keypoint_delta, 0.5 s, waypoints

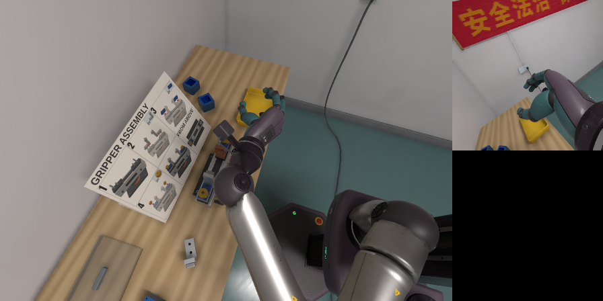R 75 403 342, -19 34 92, 91 -29 29, 48, tips 15 14 124, 24 77 125, 6 78 125, -10 40 66, -21 39 59. Camera 764, 0 89 45, 100 0 0

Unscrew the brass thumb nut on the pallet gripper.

R510529523469554434394512479t500504500i500498500m500498500r501500500l500500500
